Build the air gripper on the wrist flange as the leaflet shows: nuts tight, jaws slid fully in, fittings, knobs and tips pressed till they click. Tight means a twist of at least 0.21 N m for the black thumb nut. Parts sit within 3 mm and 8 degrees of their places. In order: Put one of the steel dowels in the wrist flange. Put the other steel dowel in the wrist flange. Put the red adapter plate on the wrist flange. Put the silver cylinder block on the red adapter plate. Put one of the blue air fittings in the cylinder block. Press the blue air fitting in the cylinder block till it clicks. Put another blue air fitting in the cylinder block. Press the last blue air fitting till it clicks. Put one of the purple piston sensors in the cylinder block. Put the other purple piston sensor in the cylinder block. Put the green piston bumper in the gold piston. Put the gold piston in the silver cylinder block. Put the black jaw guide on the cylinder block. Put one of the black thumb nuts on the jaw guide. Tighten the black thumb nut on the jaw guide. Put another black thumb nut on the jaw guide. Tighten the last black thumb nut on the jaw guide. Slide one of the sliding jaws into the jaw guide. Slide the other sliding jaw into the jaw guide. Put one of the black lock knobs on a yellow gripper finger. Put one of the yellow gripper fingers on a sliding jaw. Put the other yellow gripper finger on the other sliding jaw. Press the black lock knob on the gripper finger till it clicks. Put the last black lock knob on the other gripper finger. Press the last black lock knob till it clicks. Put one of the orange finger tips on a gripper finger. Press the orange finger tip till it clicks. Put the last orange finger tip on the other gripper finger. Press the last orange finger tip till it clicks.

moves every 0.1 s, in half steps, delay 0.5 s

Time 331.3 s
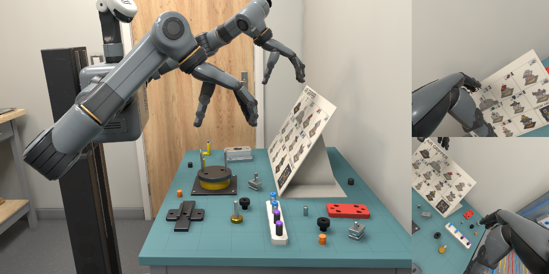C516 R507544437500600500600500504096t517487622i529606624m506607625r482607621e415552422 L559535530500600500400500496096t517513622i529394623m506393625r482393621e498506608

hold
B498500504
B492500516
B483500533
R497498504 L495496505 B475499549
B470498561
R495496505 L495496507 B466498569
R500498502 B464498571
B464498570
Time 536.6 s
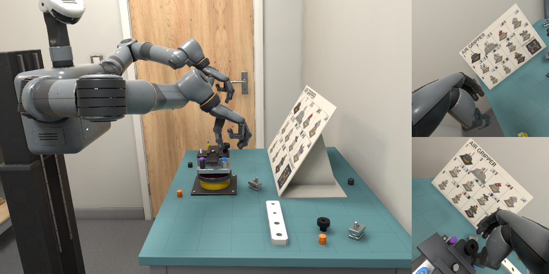C516 R512580504498600500600502509041t513516623i526573625m506573624r487540567e446524421 L508558583500600500401500510041t517482624i526424625m506424625r487460566e414508645

R434498503t498498500
R458500485e482490478
R489500473e480492476 L500500498
R508502471m500499500e485496483
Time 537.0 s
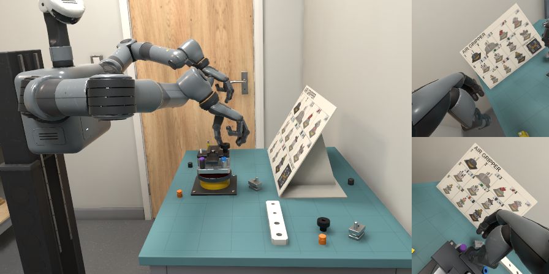C516 R512580512498600500600502509036t519521624i526574625m506573624r487540567e450524425 L509558585500600500400500510041t517482624i526424625m506424625r487460566e413508645

R514502462m500497500
R511502455m500495500 L498498491
R503502456m500491499 L498496489
R497502465m500489498
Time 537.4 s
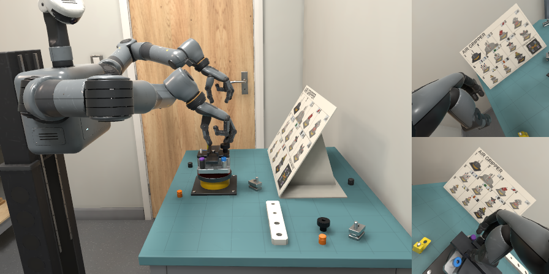C516 R502579512499600500600501510038t518521624i526574625m506577625r487540567e447524422 L508558585500600500400500510041t517482624i526424625m506424625r487460566e413508645

R494502470m500491498 L498498502
R489502475i499491499m500496499 L495500505
R489502473i499489499m500502500 L496498501
R496500471i499487499m500504501
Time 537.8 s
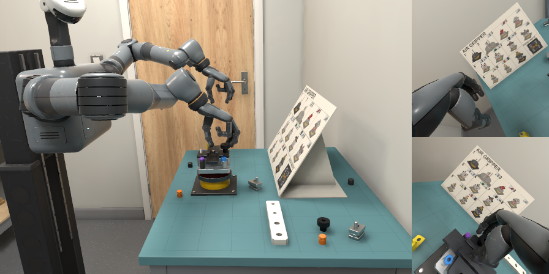C516 R505579506499600500599501510041t517520624i526575625m506580626r487540567e444523418 L509558584500600500400500510041t517482624i526424625m506424625r487460566e414508645

R522500484i499487499
R557500511i500495499 L498500502
R563500531i500502500e541502539 L501502504
R536500536i500505501
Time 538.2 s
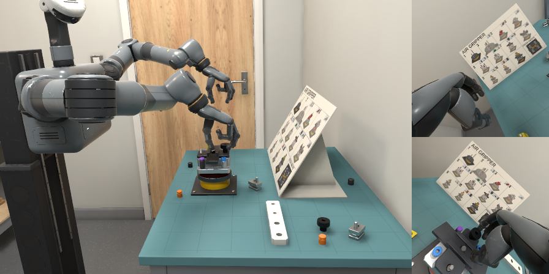C516 R504579500499600500600501509040t517520624i527582625m506570624r487540567e440523414 L509558584500600500401500510041t517482624i526424625m506424625r487460566e414508645

R504498529
R484498527i500502500
R485498532t506503500
R501498535t507505500
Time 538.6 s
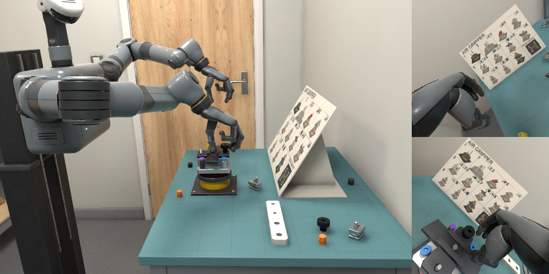C516 R511580499498600500600502509035t517520624i526569624m506574625r487540567e443523418 L508558584500600500401500510041t517482624i526424625m506424625r487460566e413508645

R511498535t507506500
R508500532t505510499
R481500525t503510499 L503502496
R441500519t499503500
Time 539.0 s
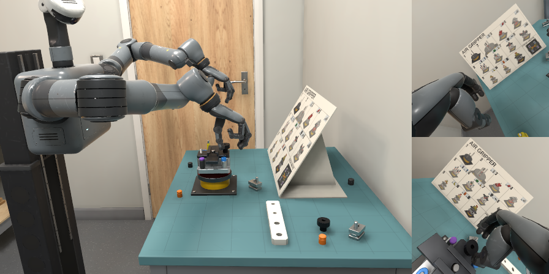C516 R512580504498600500600502509041t512516624i526574625m506574625r487540567e447524421 L508558584500600500401500510041t517482624i526424625m506424625r487460566e413508645

R434498505t497498500e489494485
R460498486e484492480
R491500474e480494476
R510504471m500498499
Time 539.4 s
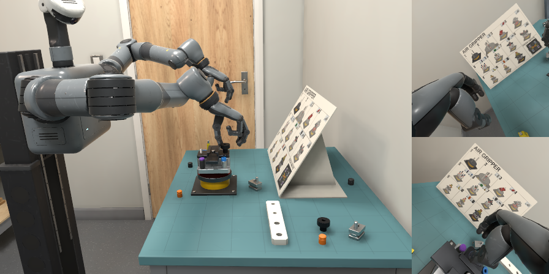C516 R512580511498600500600502509037t519521623i526574624m506574625r487540567e450524425 L509558585500600500400500510041t517482624i526424625m506424625r487460566e413508645

R514502462 L501498496
R509502457m500494498 L500496492
R501502465m500491498 L498496491
R495500483m500489498
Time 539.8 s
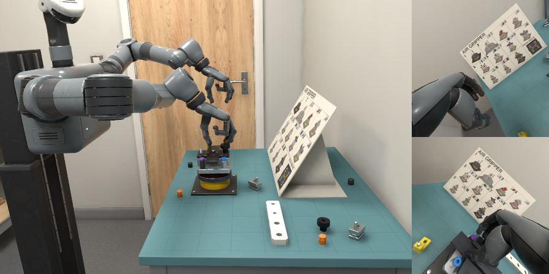C516 R502579512499600500600501510039t517520623i526574624m506577626r487540567e447524422 L508558585500600500400500510041t517482624i526424625m506424625r487460566e413508645

Rm500489498
R496502499i499494500 L497498504
Ri499493500m500489498
Rm500489497
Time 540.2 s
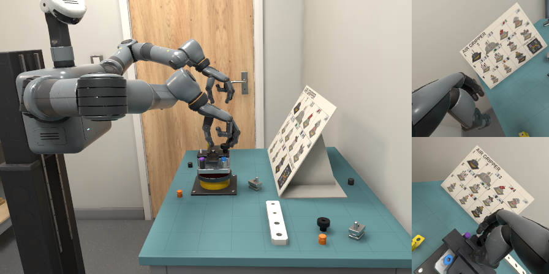C516 R505579506499600500599501510041t517520623i526576625m506580625r487540567e444523418 L509558584500600500400500510041t517482624i526424625m506424625r487460566e414508645

R493502493i499493499 L496498499
R494502480m500489497
R489500471i499492499m500489497
R484502466
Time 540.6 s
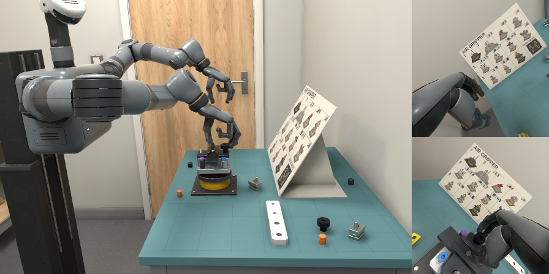C516 R505579505499600500600501509041t517520623i526577625m506577625r487540567e444523418 L509558584500600500401500510041t517482624i526424625m506424625r487460566e414508645

R486502467i499487498
R494502468i499485498m500505502
R519500486i499486497m500508502
R557498511i500496499m500507502e528500524
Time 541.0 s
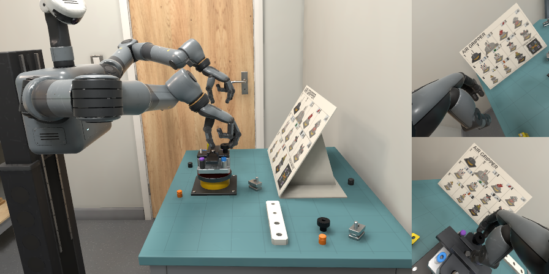C516 R505579503499600500600501510039t517520623i526579625m506572624r487540567e442523416 L509558585500600500400500510041t517482624i526424625m506424625r487460566e413508645

R563500531i500505501m500504501e543500541
R536502536i501507502 L504504503
R504500529
R484496527i500503501 L496496499
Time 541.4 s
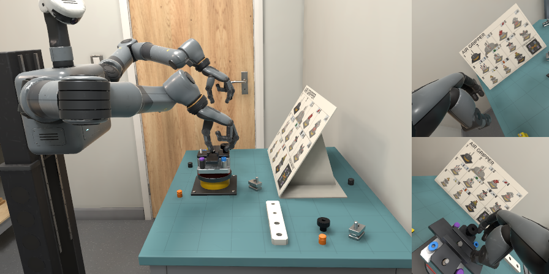C516 R504580496499600500600501509032t517520623i526569624m506568623r487540567e439523413 L509558584500600500401500510041t517482624i526424625m506424625r487460566e414508645

R485498532t506503501i500501500
R501498537t507504501
R511498537t507506501
R508498532t506509500
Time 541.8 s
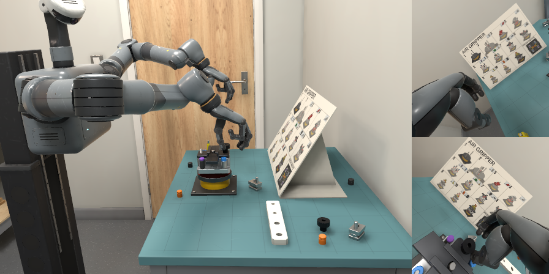C516 R514580502498600499600502509039t512517623i526572624m506574625r487540567e445523420 L509559584500600500401500510041t517482624i526424625m506424625r487460566e413508645

R481500525t503509499
R442500517t499502499 L499498496
R434498505t497499500e489494485
R460498486t497497500 L498498498
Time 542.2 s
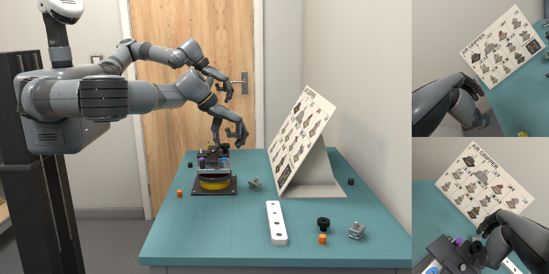C516 R512580508498600500600502509044t516513624i526574625m506574625r487540567e449524424 L508558584500600500401500510041t517482624i526424625m506424625r487460566e413508645

R491500474
R510504471
R514504462m500497499
R512502451m500498500 L500498492
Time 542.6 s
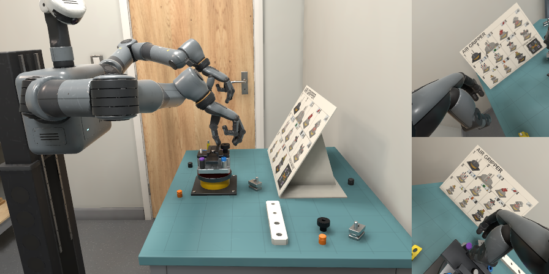C516 R505580513498600500600502509035t519522624i526574625m506574625r487540567e449524424 L509558584500600500400500510041t517482624i526424625m506424625r487460566e413508645

R509502443
R506504442m500492498 L501496486
R494504458m500490498
R488502469m500494498 L496498501
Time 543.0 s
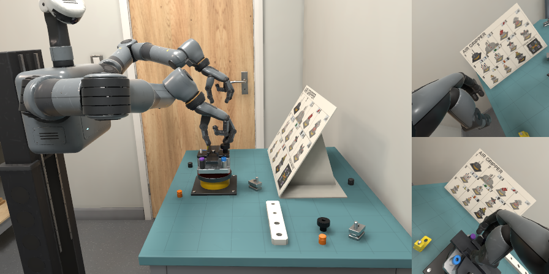C516 R503579512499600501599501512038t517520624i526574625m506575625r487540567e446524421 L509558586500600500400500510041t517482624i526424625m506424625r487460566e413508645

R490500480i499490499m500500501 L495500507
R498500479i499489499m500502501 L495500507
R522500490500498500500i499489499e502494502
R557500511 L498500502
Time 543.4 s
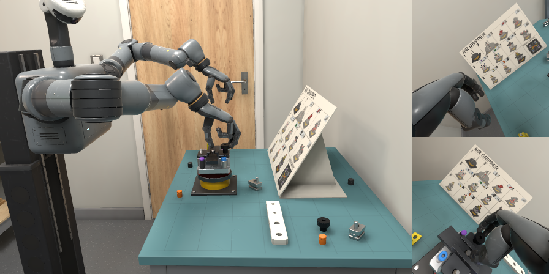C516 R505579502499600500600501510042t517520624i527581625m506574624r487540567e441523415 L510558583500600500401500510041t517482624i526424625m506424625r487460566e415508645

R562500529i500501500m500501500
R534500533i500504501 L504502503
R504498529
R487498526i500502500
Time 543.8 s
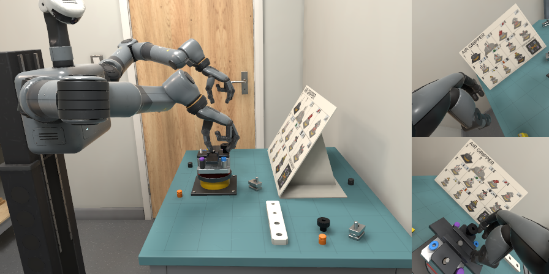C516 R504580497499600500600501509037t517520624i526573624m506573625r487540567e439523413 L509558584500600500401500510041t517482624i526424625m506424625r487460566e414508645

R488498530t506504500i500501500 L498498498
R501498537t508504500
R509498536t507507500
R507500534500502500500t506510500
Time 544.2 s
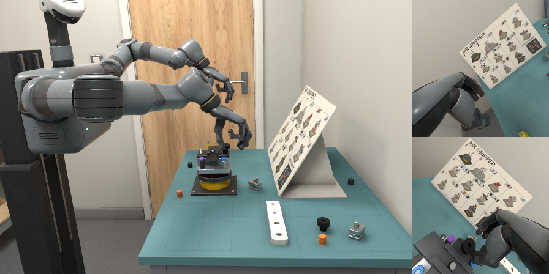C516 R514580502498600499600502510040t513516624i526572625m506574625r487540567e445524420 L509558585500600500401500510041t517482624i526424625m506424625r487460566e413508645

R483500525t503510499
R444500517t499502500e497496495
R434498503t497498500e487492483
R458498485e482492478 L496498497
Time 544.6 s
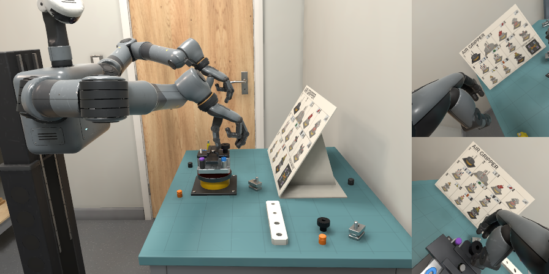C516 R512580508499600500599502510045t516512624i526574625m506574625r487540567e449524423 L508558584500600500400500510041t517482624i526424625m506424625r487460566e413508645

R489500475
R508502471
R521504466m500495499
R533504460
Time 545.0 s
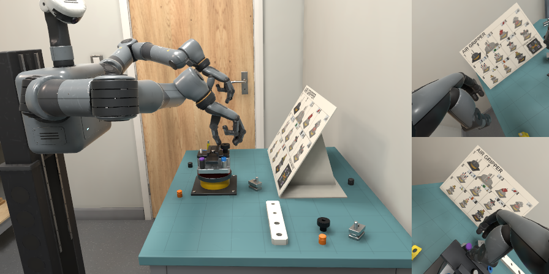C516 R505580513498600500600502510035t519522623i526574625m506574625r487540567e449524424 L509558584500600500400500510041t517482624i526424625m506424625r487460566e413508645

R527502467m500493498 L500496492
R513500484m500495499
R504500501m500499500 L499500504
R501500506m500502501 L498502508
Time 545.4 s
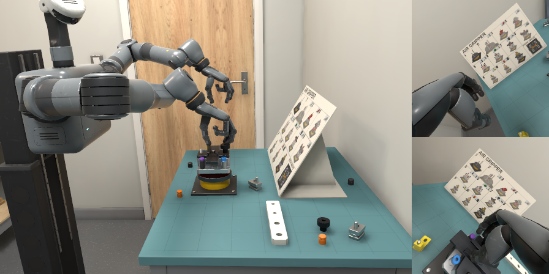C516 R503579511499600500599501511040t517520624i526574625m506578625r487540567e446523420 L509559585500600500400500510041t517482624i526424625m506424625r487460566e413508645

R501500506
L498498500
hold
hold
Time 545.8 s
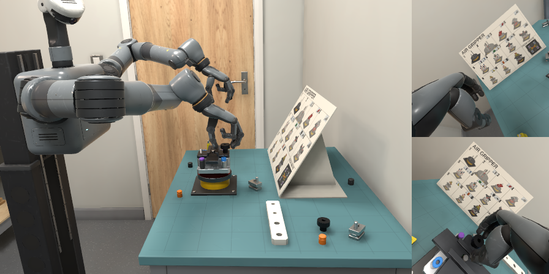C516 R508580504498600500600502509036t517520624i526574625m506572624r487540567e445524419 L509558583500600500401500510041t517482624i526424625m506424625r487460566e414508645

Rt500505500i499494500m500494500
R500498498 L500500500
Rt500505500i499494500m500494500 L500500498
R498500498t500504500i499494500m500494500
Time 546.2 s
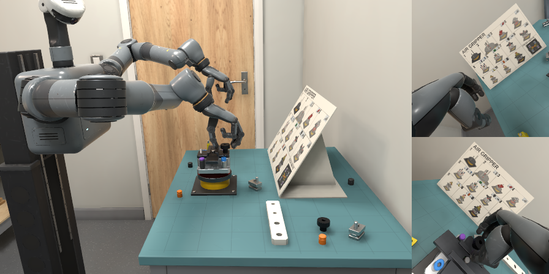C516 R508580506498600500600502509038t517520624i526574625m506574625r487540567e446524420 L509558584500600500401500510041t517482624i526424625m506424625r487460566e413508645

Rt500504500i499494500m500494500
Rt500504500i500498500m500499500
Rt500508498i500494498m500495498r500500499
Rt502525491i499486495m500487494r500500497
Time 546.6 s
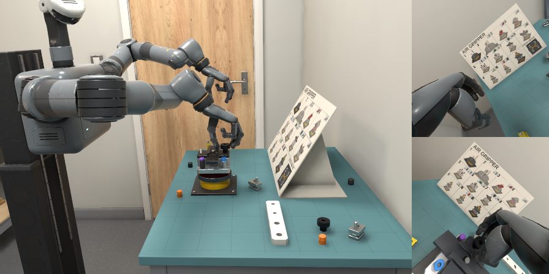C516 R508580506498600500600502509028t517524624i525569625m506569625r487540567e445524420 L509558584500600500400500510041t517482624i526424625m506424625r487460566e413508645

Rt505539482i498478491m500479490
Rt506541479i498476490m500478488r500500497
Rt506541479i498475490m500477489r500500497
Rr500500497
Rr500500497
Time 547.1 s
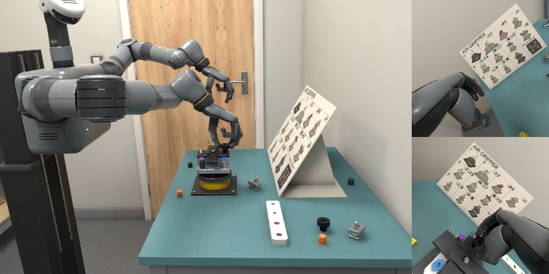C516 R508580505499600500600501509022t517527624i525566625m506566625r487540566e445524420 L509558584500600500400500510041t517482624i526424625m506424625r487460566e413508645

Rr500500497
hold
R500500500500506500500r500501498
R500500500500518500500
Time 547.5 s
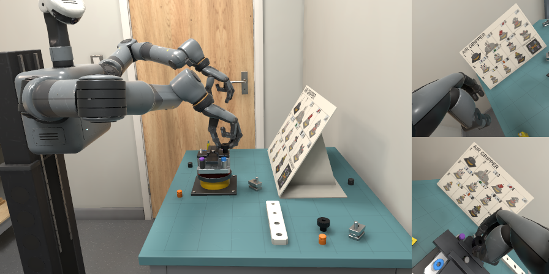C516 R508580505499600500600501509019t516529623i525565625m506565624r487540562e445524420 L509558584500600500400500510041t517482624i526424625m506424625r487460566e413508645

R500498500500526500500
R500498498500528500500r500501499
R498498498500526500500
R499498496500524500500t511542479r500501499
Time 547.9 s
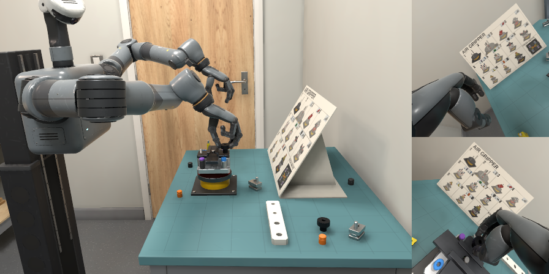C516 R508580505499600500600501509019t516529623i525565625m506565625r487540559e446524420 L509558584500600500400500510041t517482624i526424625m506424625r487460566e413508645

R499498496500520500500
R499498496498514500500e507492507
R499498496498508500500
R499498496500508500500
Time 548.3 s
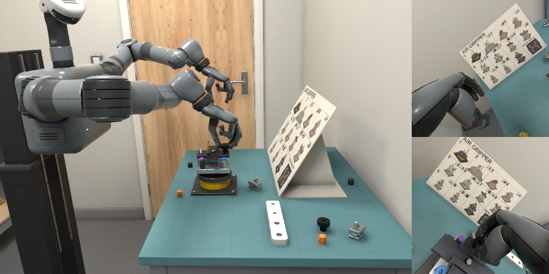C516 R508580506499600500600501491019t513529623i525563625m506566625r487542557e448525423 L509558584500600500400500510041t517482624i526424625m506424625r487460566e413508645

R497498495500508500500
R497498495500508500500
R499498496500508500500t512542479m500476488
R497498495500508502500
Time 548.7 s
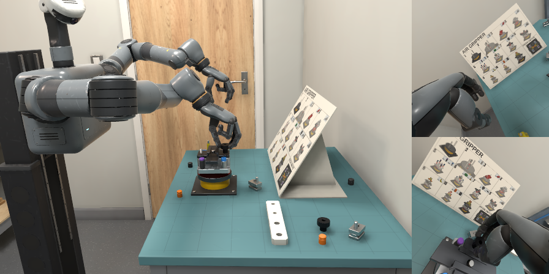C516 R508580506499600500598501480019t513528623i525563625m506565625r486542557e450524425 L509558584500600500400500510041t517482624i526424625m506424625r487460566e413508645

R497498495500508502500
R497498495500508500500
R498498498500498500500
R498500498500496500500t513542478
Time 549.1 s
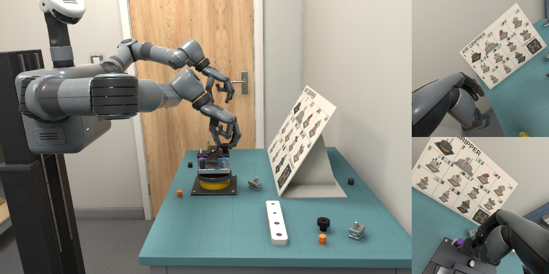C516 R508580506499600500597501475020t513528623i525564625m506566625r486542557e451524426 L509558584500600500400500510041t517482624i526424625m506424625r487460566e413508645

hold
hold
hold
Rt509533487i498482494m500482492
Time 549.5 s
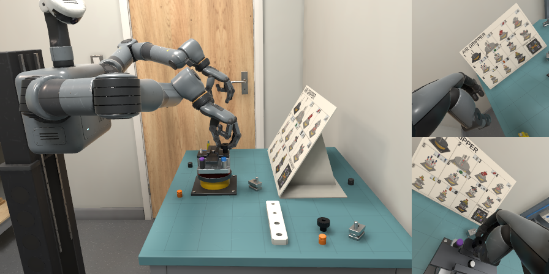C516 R508580506499600500596501472020t514528623i525564625m506565625r486542557e451524427 L509558584500600500400500510041t517482624i526424625m506424625r487460566e413508645

Rt503512497i499494498m500494498
Rt500499500i500501500m500501500
Rt500499500i500501500
Rt501499500i500501500m500501500
Rt501498500i500501500m500502500
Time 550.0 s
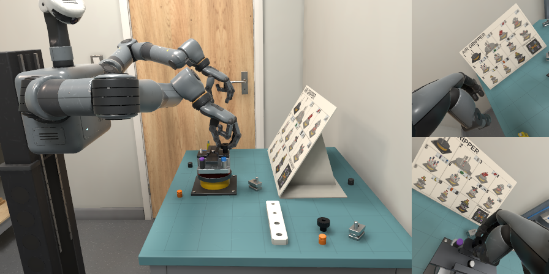C516 R508580506499600500597501474020t515528623i525564625m506565625r486542557e451524426 L509558584500600500400500510041t517482624i526424625m506424625r487460566e413508645

Rt501495500i500505500m500505500r500499501
Rt501493500i501507499m500507499r500499505
Rt501496500m500504499r500498506
Rt501499500i500502499r500498506
Rm500499500r500499505
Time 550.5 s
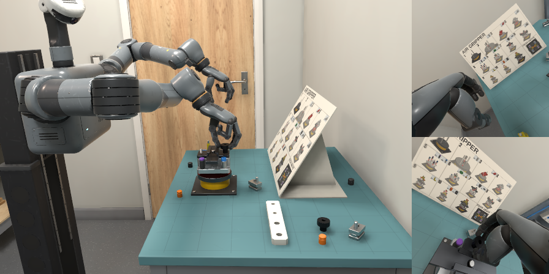C516 R508580505499600500596501473026t515525623i525567625m506568625r486542557e451524426 L509558584500600500400500510041t517482624i526424625m506424625r487460566e413508645

Ri500499500
hold
Rr500500501
hold
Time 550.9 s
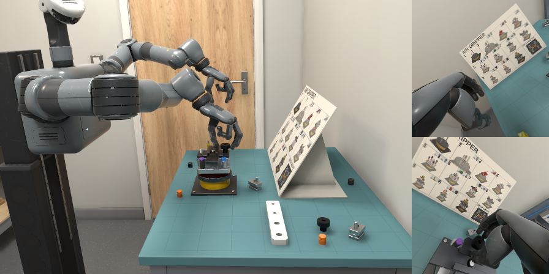C516 R508580505499600500596501473037t516520623i526574624m506573624r487540563e451524426 L509558584500600500400500510041t517482624i526424625m506424625r487460566e413508645

R500496500t500498500i500502500m500503500
R500482500
R500466498m500502500
R512458482
R528460463
R545484440500502500500
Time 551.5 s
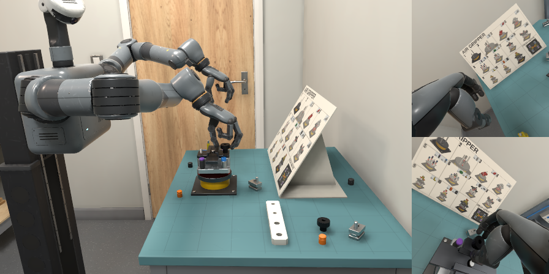C516 R508580505499600500596501473036t516520623i526573624m506573624r487540566e451524426 L509558584500600500400500510041t517482624i526424625m506424625r487460566e413508645

R559510422e475498471
R564526413500502500500
R564526413500502500500
R562528415500504500500
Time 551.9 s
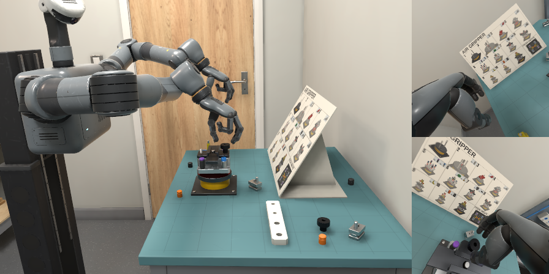C516 R510573503499600500596501473040t516519623i526575624m506575624r487540566e449521424 L509558584500600500400500510041t517482624i526424625m506424625r487460566e413508645

R564528415
R564528417502502498500
R564528415502504498500
R562528415e504510503
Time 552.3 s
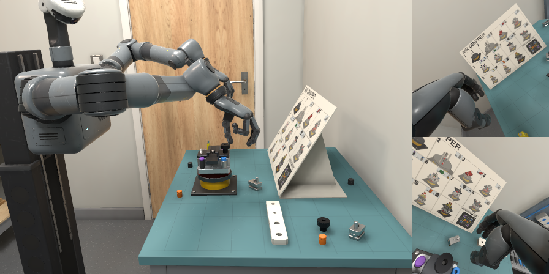C516 R523575487498600500596501472040t516519623i526575624m506575624r487540566e444522419 L509558584500600500400500510041t517482624i526424625m506424625r487460566e413508645

R564528417e509510508
R563526419500502498500e510514510
R563528419e517520516
R561532420500502498500e524520521
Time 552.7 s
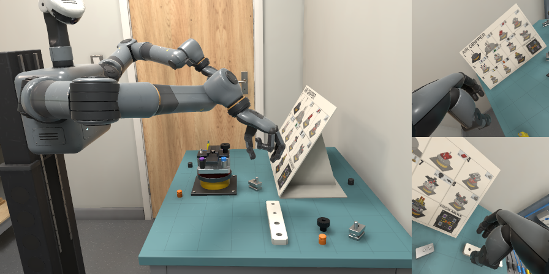C516 R536581468498600501595502470040t516519623i526575624m506575624r487540566e443526417 L509558584500600500400500510041t517482624i526424625m506424625r487460566e413508645

R555536427500504500500
R544544444
R530550463
R516550483
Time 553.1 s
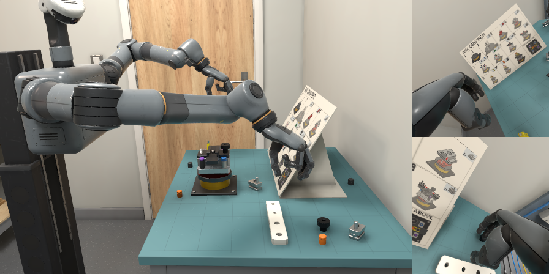C516 R550587450498600501595502468040t516519623i526575624m506575624r487540566e445529419 L509558584500600500400500510041t517482624i526424625m506424625r487460566e413508645

R505542495
R502522500
R500508502
hold
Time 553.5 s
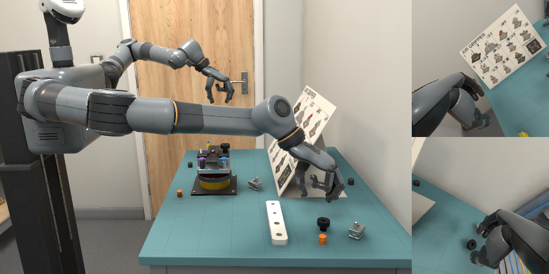C516 R561596436498600501594502467040t516519623i526575624m506575624r487540566e450534425 L509558584500600500400500510041t517482624i526424625m506424625r487460566e413508645

hold
R502512498498500498500
R503526496
R502532498
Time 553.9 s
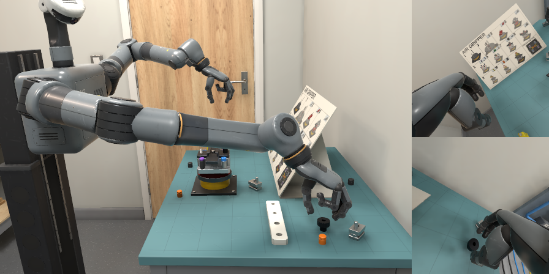C516 R562603434499600500594502467040t516519623i526575624m506575624r487540566e451537427 L509558584500600500400500510041t517482624i526424625m506424625r487460566e413508645

R502526498
hold
R500504500
hold
